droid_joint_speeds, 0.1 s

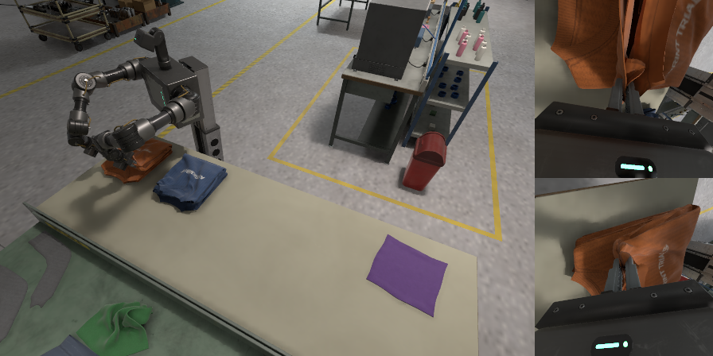R joints 100 -11 -137 65 -65 56 45, 492 -65 919, -49 -10 -86, -78 -39 49, 8. L joints 97 25 -118 105 -54 28 -74, 410 125 917, -43 -25 -87, -80 -34 50, 7. Torso joints 758. Base. Camera 597 1483 2016, -46 -52 -72, -76 64 2

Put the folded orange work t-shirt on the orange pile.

[-0.03, -0.11, -0.15, -0.15, 0.01, 0.18, -0.12, 0.96, -0.03, -0.01, -0.02, -0.03, 0.01, -0.02, -0.03, 0.94, 0.001, 0.000, 0.000, 0.00]
